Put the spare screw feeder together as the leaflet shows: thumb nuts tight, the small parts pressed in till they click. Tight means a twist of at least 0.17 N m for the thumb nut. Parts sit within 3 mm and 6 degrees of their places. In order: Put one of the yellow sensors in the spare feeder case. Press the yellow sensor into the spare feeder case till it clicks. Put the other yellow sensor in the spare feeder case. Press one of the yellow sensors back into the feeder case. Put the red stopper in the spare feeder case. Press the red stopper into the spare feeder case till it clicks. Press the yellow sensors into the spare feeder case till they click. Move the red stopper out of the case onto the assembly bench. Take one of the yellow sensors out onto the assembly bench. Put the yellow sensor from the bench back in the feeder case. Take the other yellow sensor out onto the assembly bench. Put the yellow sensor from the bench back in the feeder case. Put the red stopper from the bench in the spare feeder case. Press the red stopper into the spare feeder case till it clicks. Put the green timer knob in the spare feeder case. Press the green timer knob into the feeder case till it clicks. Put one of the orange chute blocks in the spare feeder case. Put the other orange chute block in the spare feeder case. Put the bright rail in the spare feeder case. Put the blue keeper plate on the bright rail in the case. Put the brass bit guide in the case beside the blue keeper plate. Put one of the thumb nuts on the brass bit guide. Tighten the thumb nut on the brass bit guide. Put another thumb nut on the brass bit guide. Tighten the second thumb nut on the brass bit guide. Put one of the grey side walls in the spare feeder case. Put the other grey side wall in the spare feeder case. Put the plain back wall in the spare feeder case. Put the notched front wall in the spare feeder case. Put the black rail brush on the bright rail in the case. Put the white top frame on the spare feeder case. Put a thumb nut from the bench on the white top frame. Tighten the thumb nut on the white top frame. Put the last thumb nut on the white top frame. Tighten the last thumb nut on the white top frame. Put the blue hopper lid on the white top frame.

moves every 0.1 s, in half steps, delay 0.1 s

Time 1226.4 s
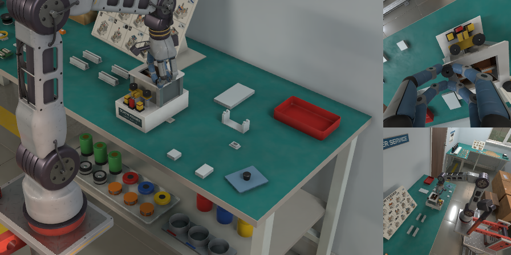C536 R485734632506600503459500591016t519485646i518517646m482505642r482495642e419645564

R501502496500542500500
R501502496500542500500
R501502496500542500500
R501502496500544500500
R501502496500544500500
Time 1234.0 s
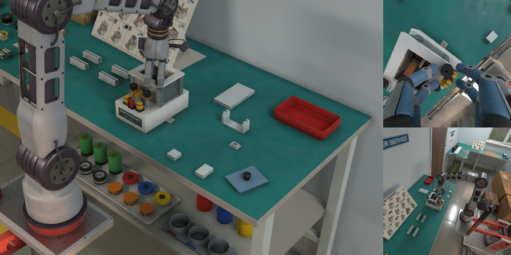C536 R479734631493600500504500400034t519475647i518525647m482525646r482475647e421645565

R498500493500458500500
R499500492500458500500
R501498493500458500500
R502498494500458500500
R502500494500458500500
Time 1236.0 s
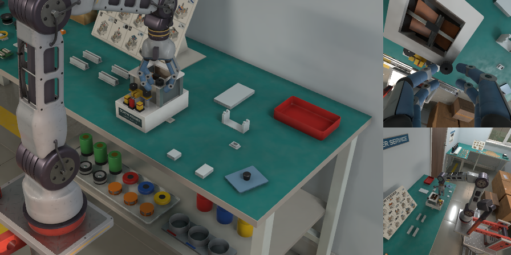C536 R482734626500600493600500493035t518475647i518525647m482525646r482475647e420645565

R506500502500458500500
R507500501500458500500
R506500500500458500500
R504500501500458500500
R503500503500460500500
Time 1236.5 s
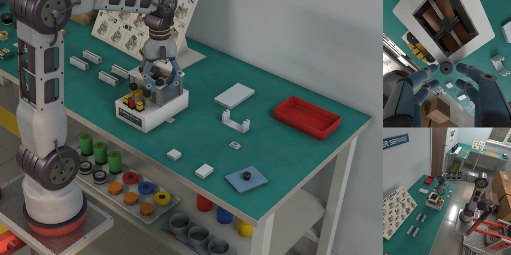C536 R484734626502600493596500529035t518475647i518525647m482525646r482475647e420645565

R504500504500458500500
R506500502500458500500
R506498502500458500500
R506498502500460500500
R504498504500458500500
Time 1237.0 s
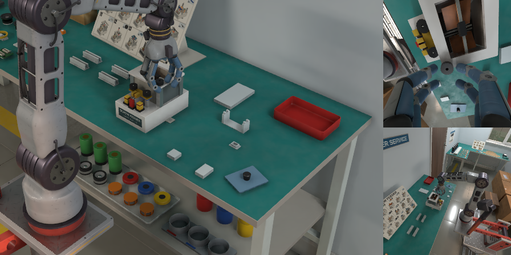C536 R485734627504600495579500561035t518475647i518525647m482525646r482475647e420645565

R504500504500458500500
R503500505500458500500
R503500505500458500500
R503500505500458500500
R504500504501458499500
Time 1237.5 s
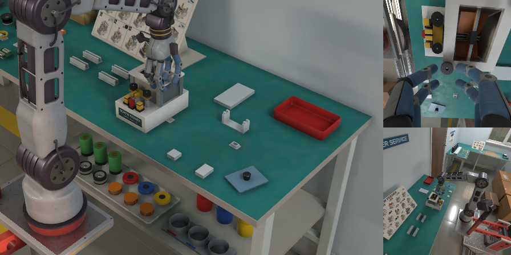C536 R486734628506600496552500586035t518475647i518525647m482525646r482475647e420645565

R503500505501458499500
R502500507500458500500
R502500507500458500500
R502500507500458500500
R500500506500460500500
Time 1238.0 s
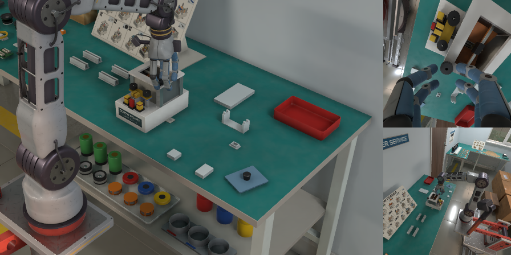C536 R487733630507600499517499598035t518475647i518525647m482525646r482475647e420645565

R499500507500460500500
R500500506500458500500
R500500506500458500500
R500500506500458500500
R498498506500458500500
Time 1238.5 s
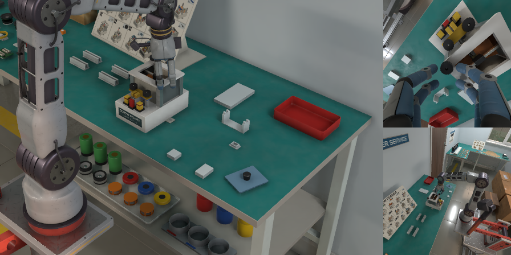C536 R487734632507600502482500598035t518475647i518525647m482525646r482475647e420645565

R498500506500458500500
R496500504500458500500
R496500504500458500500
R496500504500458500500
R498500506500458500500
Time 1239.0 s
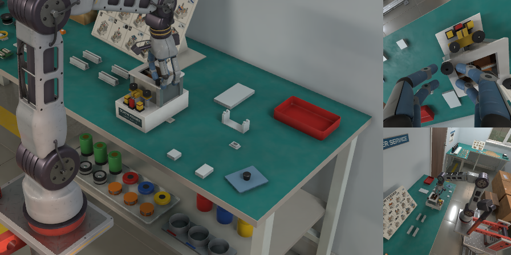C536 R486733633506600504447500585035t518475647i518525647m482525646r482475647e420645564

R498500506500458500500
R496500504500458500500
R496500504500458500500
R495500503500460500500
R496500504500460500500
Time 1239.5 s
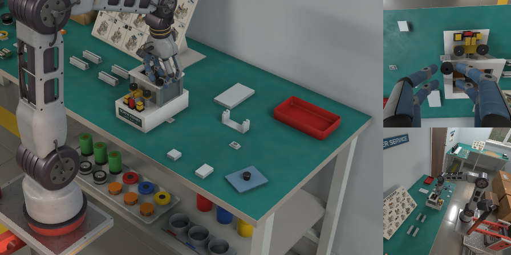C536 R485733634504600506421500561035t518475647i518525647m482525646r482475647e420645565

R495500503500458500500
R496500502500458500500
R496500502500458500500
R496500502500458500500
R493500502500458500500
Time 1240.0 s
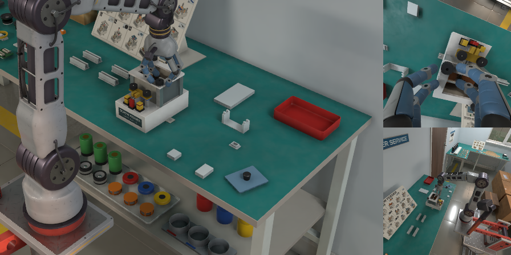C536 R484733635502600507404500528035t518475647i518525647m482525646r482475647e420645565

R494500500500458500500
R494500500499458501500
R494500500499458501500
R493500499500458500500
R493500499500458500500
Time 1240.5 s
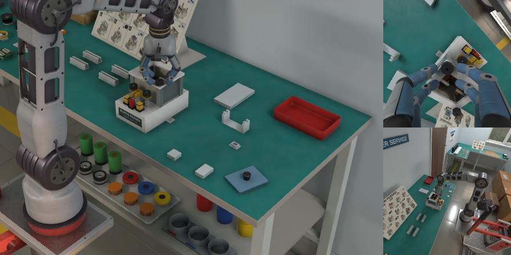C536 R482733635499600507400500492035t518475647i518525647m482525646r482475647e420645565

R494500498500458500500
R494500498500460500500
R494500498500460500500
R494502498500462500500
R496502499500470500500
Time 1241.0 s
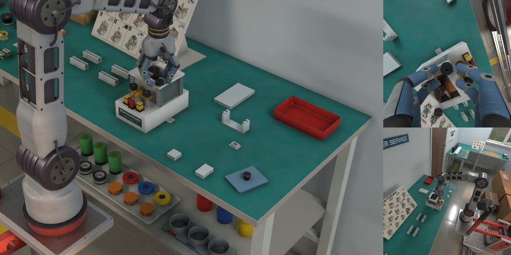C536 R481734634497600506409500458035t518475647i518525647m482525646r482475647e420645565

R497500497500482500500
R500498500500492500500
hold
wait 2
Rt500504500i500496500m500497500r500503500
Rt500508500i500492500m500493500r500507500
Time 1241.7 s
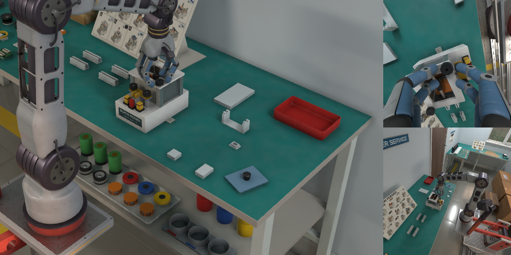C536 R481733634496600506413500451035t518475647i518525647m482525646r482475647e420645565

Rt500510500i500490500m500490500r500510500
Rt500506500i500494500m500494500r500505500
Rt500500499i500499500m500495500r500505500
Rt500506498i500492497m500495498r500505498
Rt500515494i500480492m500483493r500517493
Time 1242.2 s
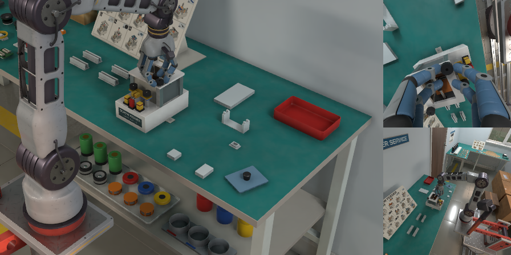C536 R481733634496600506413500451022t518481647i518519647m482516646r482484647e420645565

Rt500523490i500469485m500474486r500526486
R500500500500502500500t500525488i500467482m500475486r500525486
R500500500500508500500i500467482m500481489r500520489
R501500501500518500500
R501500501500528500500i500467483
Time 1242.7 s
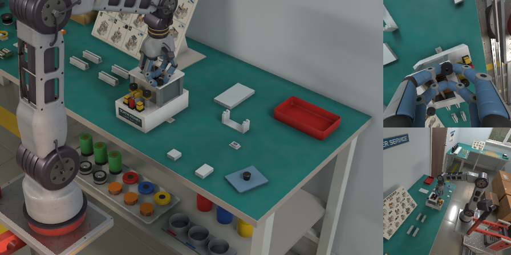C536 R481734634497600506411500454018t518483647i518517646m482505642r482495642e420645565

R503500503500536500500
R504498501500540500500
R504498501500542500500
R504500501500542500500
R504500501500542500500
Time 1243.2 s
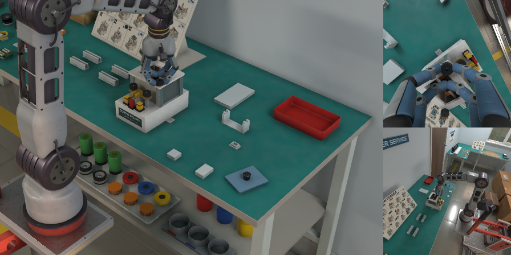C536 R482734635499600507401500484018t518483647i518517646m482505642r482495642e420645565

R504500501500544500500
R506500500500544500500
R506500500500542500500
R506500500500542500500
R506500500500542500500
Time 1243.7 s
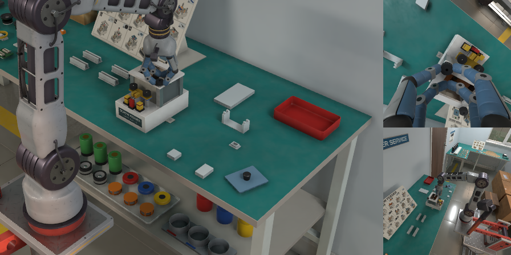C536 R483734635501600507402500520018t518483646i518517646m482505642r482495642e420645565

R506500500500542500500
R506500500500542500500
R504500498500542500500
R505500497500542500500
R505500497500542500500
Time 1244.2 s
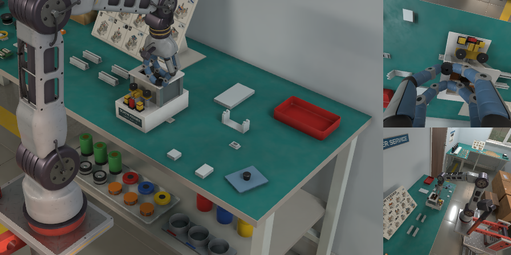C536 R485734634504600506416500554018t518483647i518517646m482505642r482495642e420645565

R505500497500542500500
R505500497500542500500
R505498497500542500500
R505498497500542500500
R504500496500542500500
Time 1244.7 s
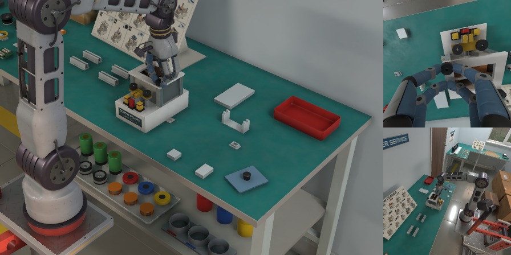C536 R486734633505600504441500580018t518483646i518517646m482505642r482495642e420645565

R504500496500542500500
R504498496500542500500
R504498496500542500500
R502500494500542500500
R502500494500542500500
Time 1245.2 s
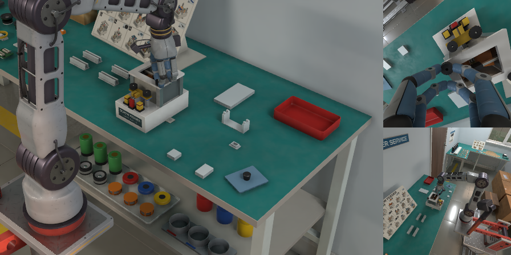C536 R487734632506600502473500596018t518483646i518517646m482505642r482495642e420645565

R502500494500542500500
R502500494500542500500
R501500493500542500500
R501500493500542500500
R501500493500542500500
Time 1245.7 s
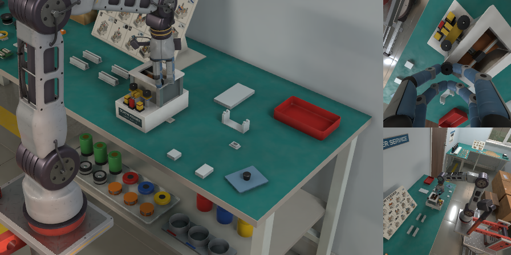C536 R487734630507600500509500600018t518483646i518517646m482505642r482495642e420645565

R501500493500542500500
R500500494499542499500
R498500493499542499500
R498500493500542500500
R498500493500542500500
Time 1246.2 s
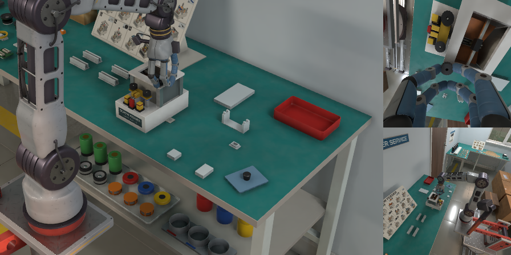C536 R486734629507600497544500590018t518483646i518517646m482505642r482495642e420645565

R498500493500542500500
R498500493500542500500
R497500495500542500500
R497500495500542500500
R497500495500542500500
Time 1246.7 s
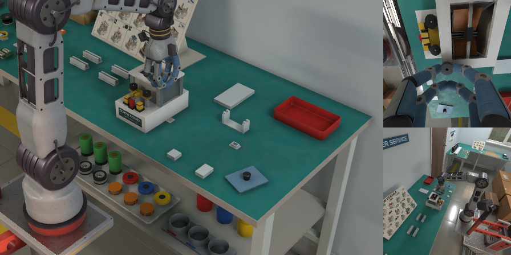C536 R485734628505600495574499568018t518483646i518517646m482505642r482495642e420645565

R497500495500542500500
R496500496500542500500
R496500496500542500500
R496500496500542500500
R496500496499542501500
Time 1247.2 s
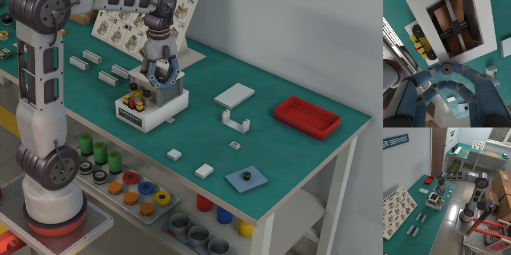C536 R484734627503600494593499537018t518483646i518517646m482505642r482495642e420645565

R496500496499542501500
R494500498500542500500
R494500498500542500500
R494500498500542500500
R494500498500542500500
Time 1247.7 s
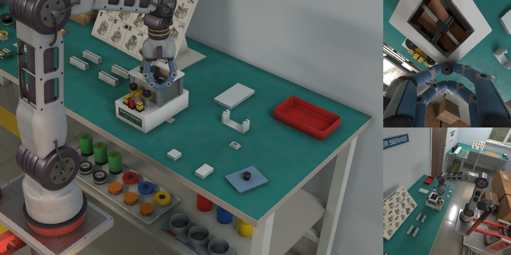C536 R483734627500600493600500502018t518483646i518517646m482505642r482495642e420645565

R494500498500542500500
R494500498500542500500
R496500499499542501500
R494500500500542500500
R494500500500542500500
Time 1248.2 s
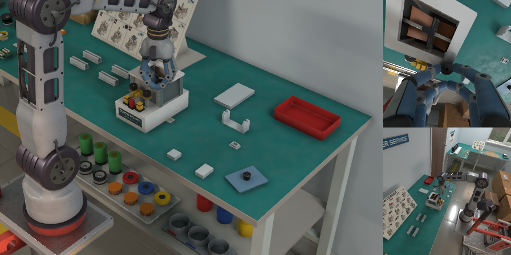C536 R481734627498600494594500466018t518483646i518517646m482505642r482495642e420645565

R494500500500542500500
R496500502499542501500
R496500502499542501500
R496500502500544500500
R496500502500544500500
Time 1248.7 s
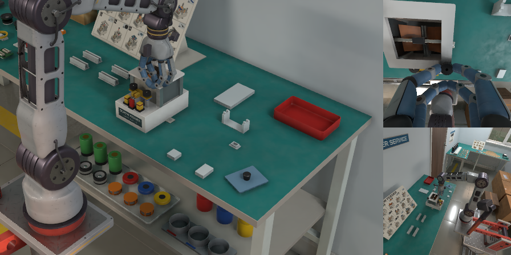C536 R480734628495600495576500435018t518483646i518517646m482505642r482495642e420645565

R496500502500542500500
R496500502500542500500
R496500502500542500500
R496500502500542500500
R497500503499542501500
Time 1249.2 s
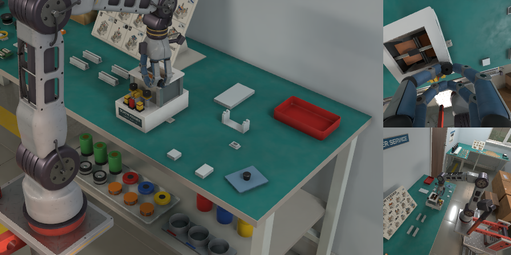C536 R479734629494600497547500412018t518483646i518517646m482505642r482495642e420645565

R497498503499542501500
R497500503500542500500
R497500503500542500500
R499500504500542500500
R499500504500544500500
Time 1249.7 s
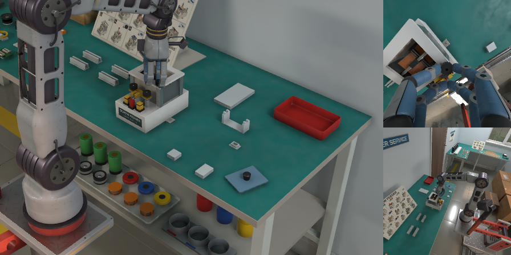C536 R478734630493600499513500401018t518483646i518517646m482505642r482495642e420645565

R499500504500542500500
R500500503500540500500
R500500503500534500500
R500500503500526500500
R500500500499514501500
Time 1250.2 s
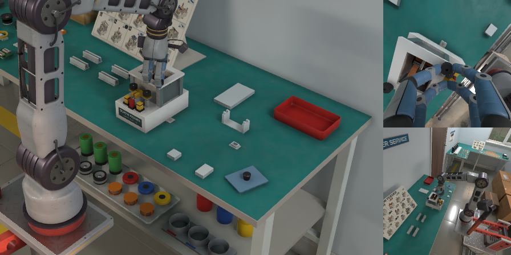C536 R479734632493600502480500402018t518483646i518517646m482505642r482495642e420645565

hold
R499500499500502500500
hold
hold
Rt501519492i499474488m500485492r500515492
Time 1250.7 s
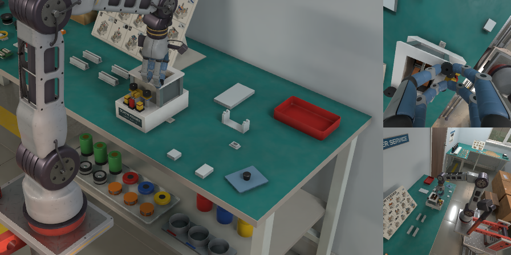C536 R479734632493600502475500403018t518483646i518517646m482505642r482495642e420645565

Rt500506498i500491497m500495498r500505498
Rt500499500i500500501m500501500r500500501
Ri500501500r500499500
hold
Rt500500499i500501499m500500499r500499499
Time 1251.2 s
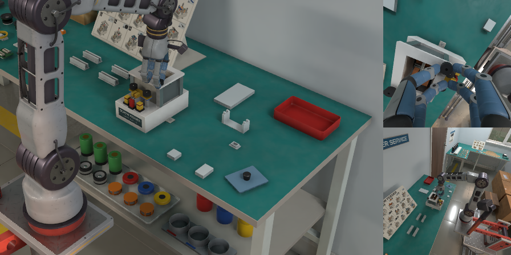C536 R478734632493600502475500403023t518480647i518518647m482507642r482493643e420645565

Rt500498500i500503500m500502500r500498500
Rt500494500i500507500m500510502r500490502
Rt500492500m500514503r500486503
Rt500496500i500504500m500513503r500487503
Rt501500500m500509502r500491502
Rr500495502
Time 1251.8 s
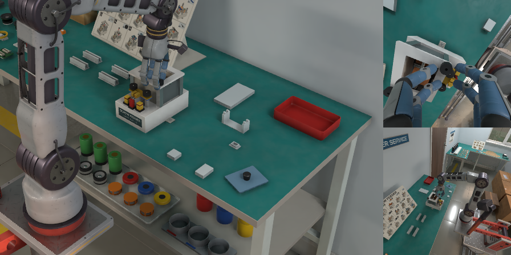C536 R478734632493600502475500403035t518474647i518525647m482522645r482479646e420645565

Rt500501500m500503501r500497501
hold
Rr500499500
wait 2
R501500499500494500500
R500500497500488500500
R500500497500476500500
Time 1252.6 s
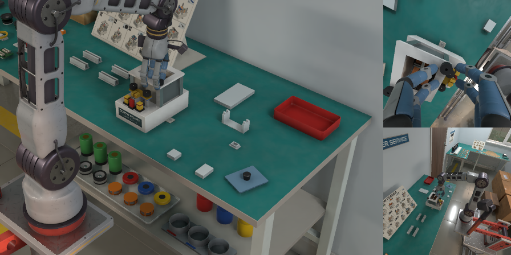C536 R479734631493600501479500402034t518475647i518525647m482524646r482475647e420645565

R498500496500468500500
R500500494500460500500
R500498494500458500500
R501498496500458500500
R501500496500458500500
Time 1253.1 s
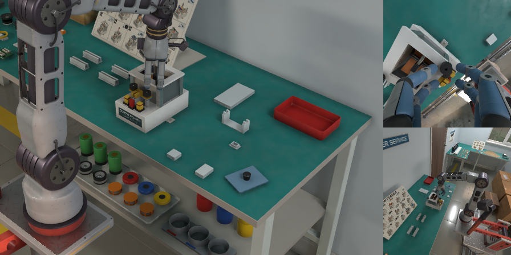C536 R478733630493600499511500401034t518475647i518525647m482524646r482475647e420645565

R500502494500458500500
R500500494500458500500
R501500493500458500500
R502500494500458500500
R502500494500458500500
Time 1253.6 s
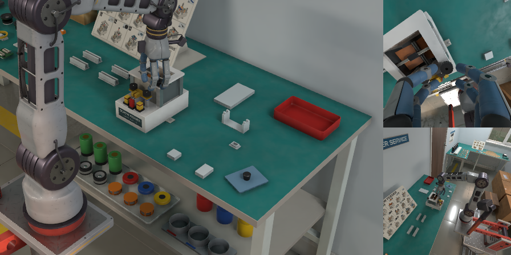C536 R479734629494600497546500411034t518475647i518525647m482524646r482475647e420645565

R504500496500458500500
R504500496499458499500
R505502494499460499500
R505500497500460500500
R505500497500458500500
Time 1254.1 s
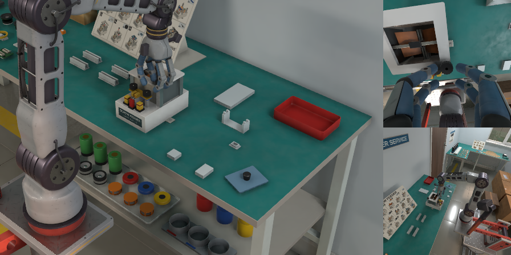C536 R480734627496600494575500433034t518475647i518525647m482524646r482475647e420645565

R505500497500458500500
R505500494500458500500
R507498495500458500500
R505498497500458500500
R506500500500458500500
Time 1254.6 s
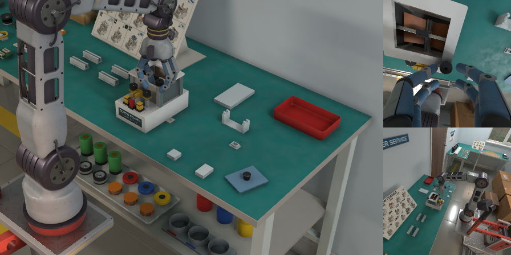C536 R481734626498600493594499465034t518475647i518525647m482524646r482475647e420645565

R504502498500458500500
R506500500500458500500
R506500500500458500500
R507500501500458500500
R504500501500458500500
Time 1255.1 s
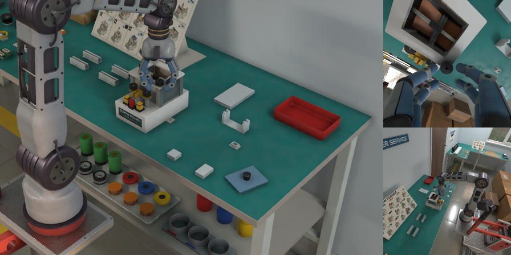C536 R483734626500600493600500501034t518475647i518525647m482524646r482475647e420645565

R506500502500460500500
R506500502500460500500
R507502501500458500500
R504500501500458500500
R506500502500458500500
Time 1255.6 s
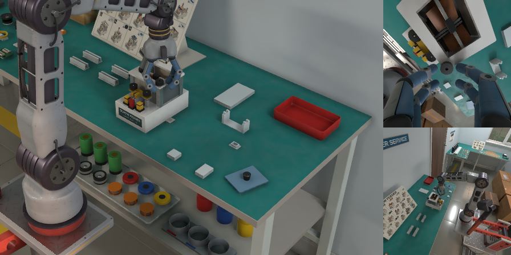C536 R484734627503600493593500536034t518475647i518525647m482524646r482475647e420645565

R507500504500458500500
R507500504500458500500
R506500502500458500500
R504500504500458500500
R504500504500458500500
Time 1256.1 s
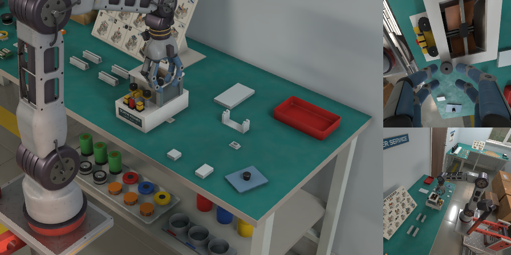C536 R486734627505600495574500567034t518475647i518525647m482524646r482475647e420645565

R503500505500458500500
R503500505500458500500
R503500505500458500500
R503500505500458500500
R503500505500460500500
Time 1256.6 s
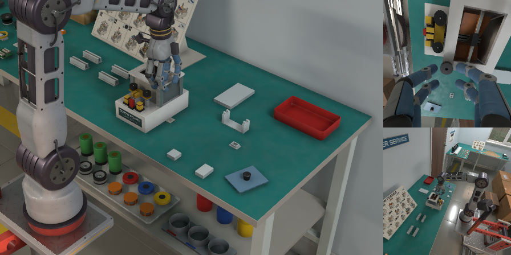C536 R487734629506600497545500589034t518475647i518525647m482524646r482475647e420645565

R502500504500460500500
R500500506500458500500
R500500506500458500500
R502500507500458500500
R500498506500458500500
